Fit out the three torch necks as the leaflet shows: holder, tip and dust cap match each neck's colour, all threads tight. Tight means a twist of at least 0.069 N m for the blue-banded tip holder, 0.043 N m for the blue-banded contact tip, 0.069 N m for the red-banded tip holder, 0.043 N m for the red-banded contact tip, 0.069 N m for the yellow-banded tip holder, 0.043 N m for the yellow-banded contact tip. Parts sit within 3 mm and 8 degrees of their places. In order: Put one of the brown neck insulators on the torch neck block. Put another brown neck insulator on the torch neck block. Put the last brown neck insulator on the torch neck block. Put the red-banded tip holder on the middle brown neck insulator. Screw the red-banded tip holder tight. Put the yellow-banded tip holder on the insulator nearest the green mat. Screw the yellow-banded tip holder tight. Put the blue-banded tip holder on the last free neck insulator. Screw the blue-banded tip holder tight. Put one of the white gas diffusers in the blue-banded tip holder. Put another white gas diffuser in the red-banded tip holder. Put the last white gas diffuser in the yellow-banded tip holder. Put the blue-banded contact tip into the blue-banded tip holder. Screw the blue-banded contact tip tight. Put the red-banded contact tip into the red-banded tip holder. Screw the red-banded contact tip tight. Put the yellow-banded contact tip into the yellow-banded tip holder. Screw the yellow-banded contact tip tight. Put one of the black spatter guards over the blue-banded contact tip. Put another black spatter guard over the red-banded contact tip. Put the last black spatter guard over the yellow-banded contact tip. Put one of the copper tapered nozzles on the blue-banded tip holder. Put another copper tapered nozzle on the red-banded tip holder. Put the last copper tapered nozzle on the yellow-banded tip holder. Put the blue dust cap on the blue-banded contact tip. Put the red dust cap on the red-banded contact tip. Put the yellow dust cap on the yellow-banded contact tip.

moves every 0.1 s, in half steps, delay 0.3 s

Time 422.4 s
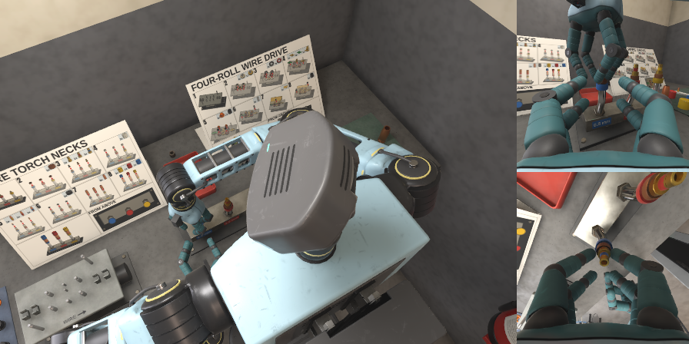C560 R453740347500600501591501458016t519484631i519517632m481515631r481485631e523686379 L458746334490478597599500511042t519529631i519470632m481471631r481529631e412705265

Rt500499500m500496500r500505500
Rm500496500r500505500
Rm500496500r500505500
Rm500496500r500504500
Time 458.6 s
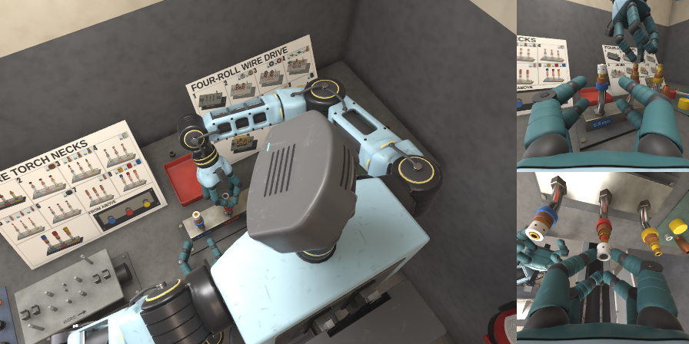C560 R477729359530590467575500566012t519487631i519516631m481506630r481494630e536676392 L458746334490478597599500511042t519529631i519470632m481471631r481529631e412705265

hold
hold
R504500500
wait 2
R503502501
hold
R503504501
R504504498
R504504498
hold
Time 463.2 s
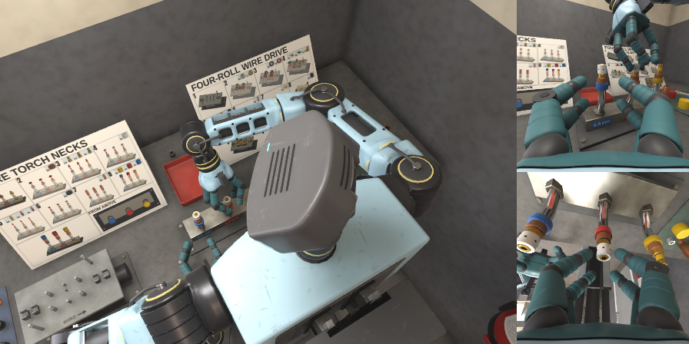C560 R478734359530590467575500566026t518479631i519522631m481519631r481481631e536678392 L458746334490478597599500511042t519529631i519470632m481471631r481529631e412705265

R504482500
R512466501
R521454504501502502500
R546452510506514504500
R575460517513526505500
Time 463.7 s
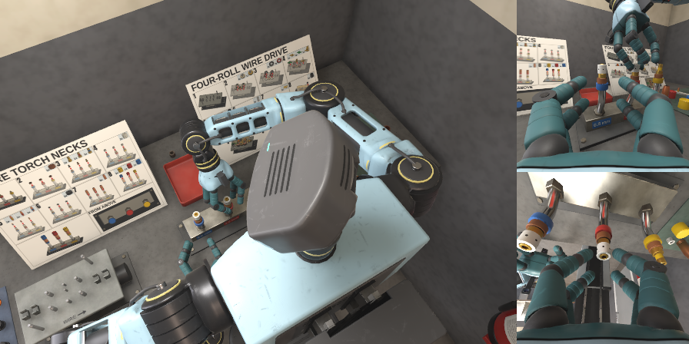C560 R478732359530590467575499566025t518479631i519521631m481520631r481480631e537677392 L458746334490478597599500511042t519529631i519470632m481471631r481529631e412705265

R605476524518536507500
R624488528522540506500
R636498530522542506500
R638506531522542506500
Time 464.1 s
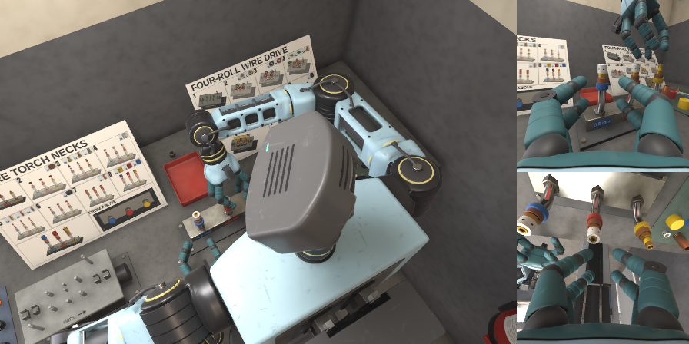C560 R487726361523593470582498558025t518479631i519521631m481520631r481480631e548673398 L458746334490478597599500511042t519529631i519470632m481471631r481529631e412705265

R634524531522542506500
R628544529522542506500
R619564526522542506500
R613576523522542506500
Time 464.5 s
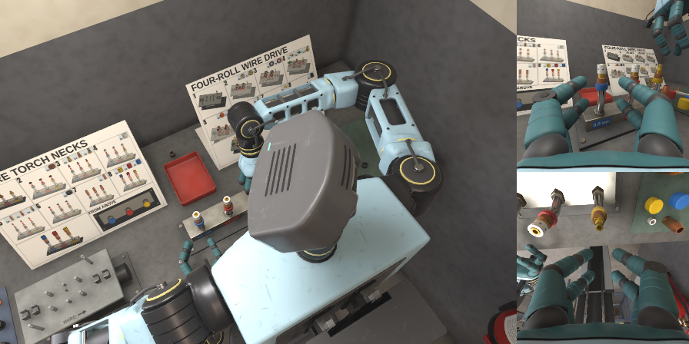C560 R505726366514596477592496540025t518479631i519521631m481520631r481480631e574671401 L458746334490478597599500511042t519529631i519470632m481471631r481529631e411705265

R608582522522540506500
R603588520522540506500
R583596516523540507500
R560602508523538507500
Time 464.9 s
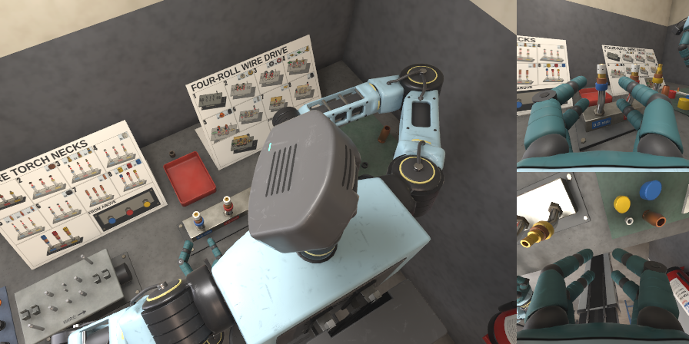C560 R524736371506599486599497516025t518479631i519521631m481520631r481480631e597674395 L458746334490478597599500511042t519529631i519470632m481471631r481529631e411705265

R534596503517528504500
R515584500510516502500
R504566498e486518504
R502548499
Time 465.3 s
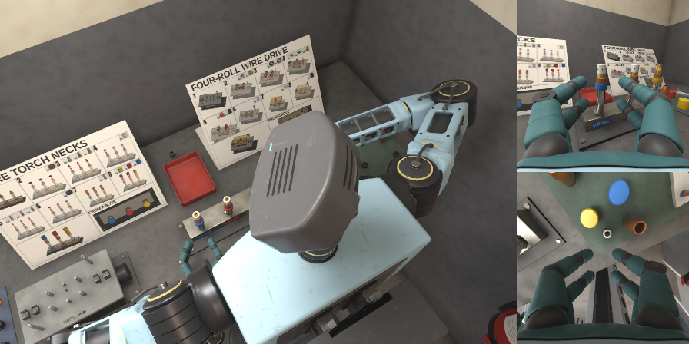C560 R537752374500600498600500494025t518479631i519521631m481520631r481480631e609677388 L458746334490478597599500511042t519529631i519470632m481471631r481529631e411705265

hold
R503512497
hold
hold
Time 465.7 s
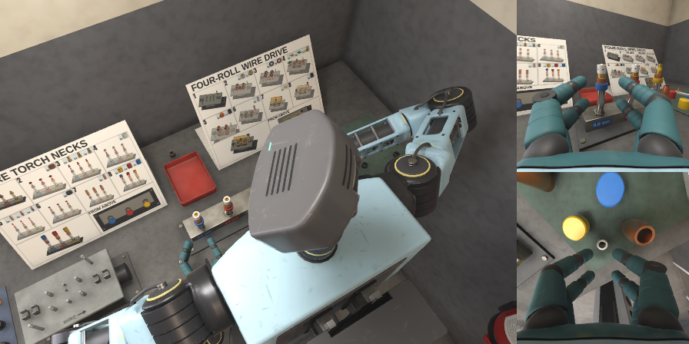C560 R538763374500600500599500489025t518479631i519521631m481520631r481480631e608680388 L458746334490478597599500511042t519529631i519470632m481471631r481529631e412705265

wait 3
R499500498
R497498499
hold
hold
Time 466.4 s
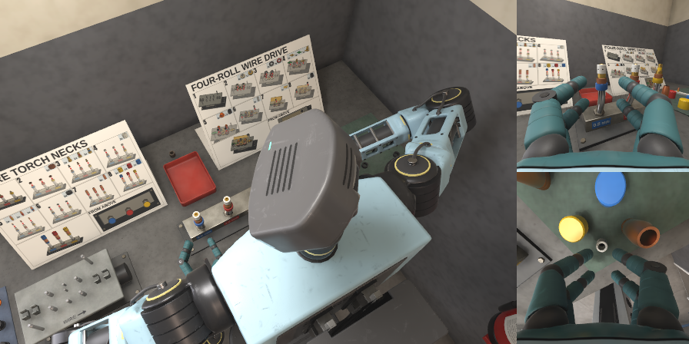C560 R538764374499600501599501489025t518479631i519521631m481520631r481480631e608680388 L458746334490478597599500511042t519529631i519470632m481471631r481529631e412705265

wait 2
R501502497
R499506498
R499512498
R497514499
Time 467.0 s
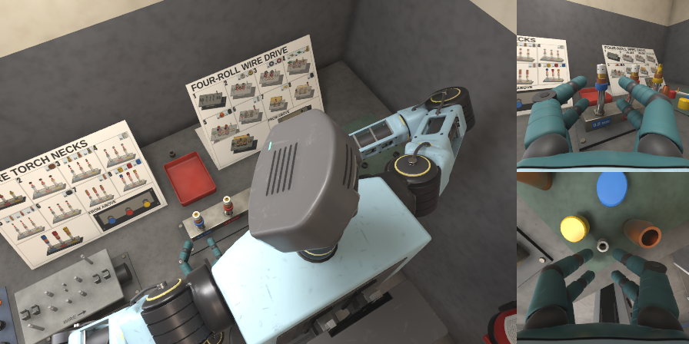C560 R538763374499600501599501489025t518479631i519521631m481520631r481480631e607680388 L458746334490478597599500511042t519529631i519470632m481471631r481529631e412705265

R497514499
R499514498
R499514498
R502512499
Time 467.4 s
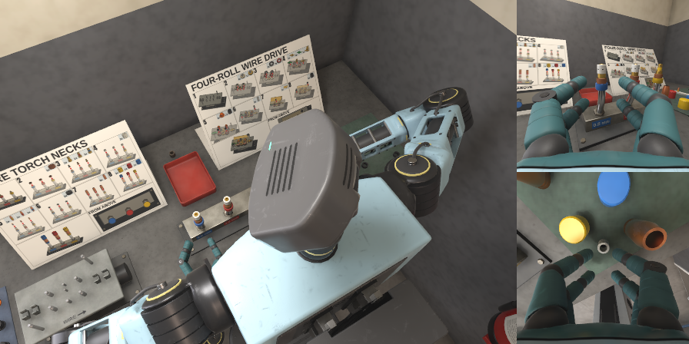C560 R537766374500600501599501490025t518479631i519521631m481520631r481480631e606681389 L458746334490478597599500511042t519529631i519470632m481471631r481529631e412705265

R502510499
R502508499
R501506497
hold
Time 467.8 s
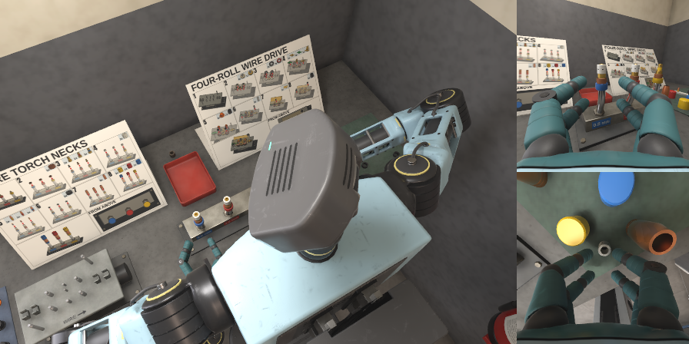C560 R537768374500600500599500489025t518479631i519521631m481520631r481480631e606682389 L458746334490478597599500511042t519529631i519470632m481471631r481529631e412705265

hold
R500500500
hold
hold
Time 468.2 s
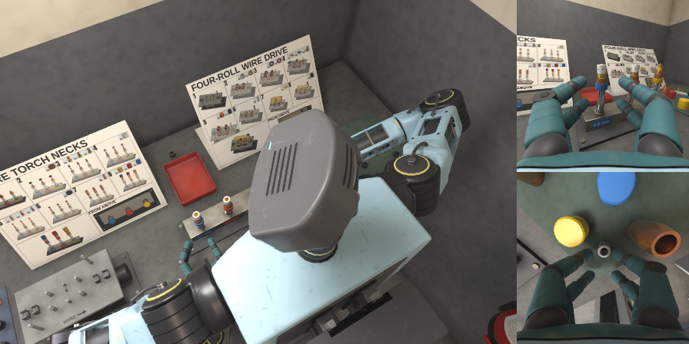C560 R537769374500600501599501490025t518479631i519521631m481520631r481480631e605682389 L458746334490478597599500511042t519529631i519470632m481471631r481529631e412705265

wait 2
R501502497
R503506497
R503510497
R502510499
R502510499
R502508499
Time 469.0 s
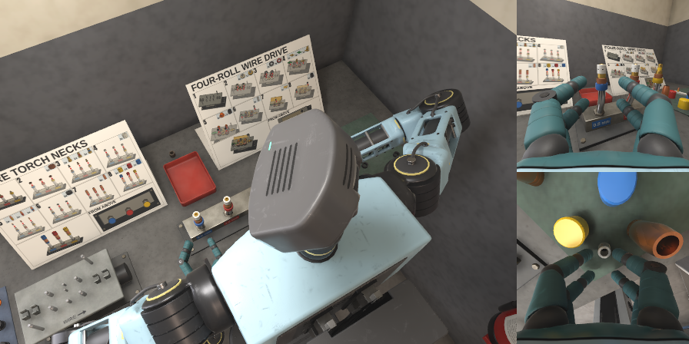C560 R537769374499600501599501490025t518479631i519521631m481520631r481480631e605683389 L458746334490478597599500511042t519529631i519470632m481471631r481529631e412705265

R501506497
hold
hold
hold
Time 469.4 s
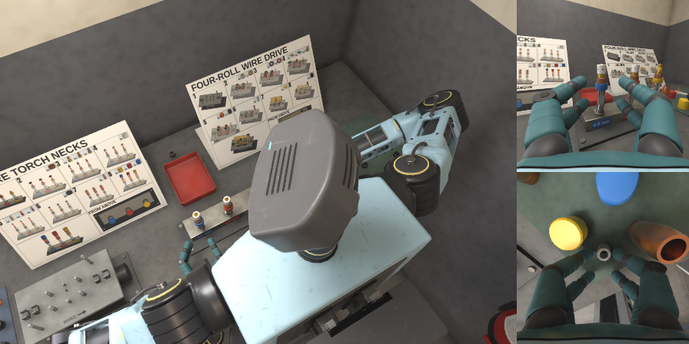C560 R537771374500600500599501489025t518479631i519521631m481520631r481480631e605683389 L458746334490478597599500511042t519529631i519470632m481471631r481529631e412705265

hold
Rt500504500i500495500m500495500r500505500
hold
Rt500504500i500495500r500505500
Rt500504500i500495500m500495500r500505500
Rt500504500i500495500m500495500r500505500
Rt500499500i500500499m500495500r500505500
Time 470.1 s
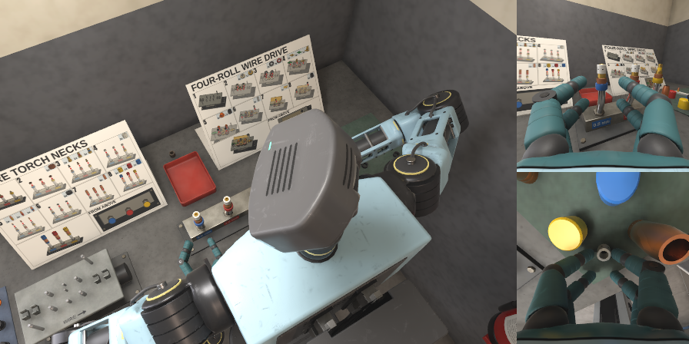C560 R537771374499600501599501489018t518483631i519517631m481517631r481483631e605683389 L458746334490478597599500511042t519529631i519470632m481471631r481529631e412705265

Rt500499500i500500499m500495500r500505500
Rm500495500r500505500
Rm500495500r500505500
Rm500495500r500505500
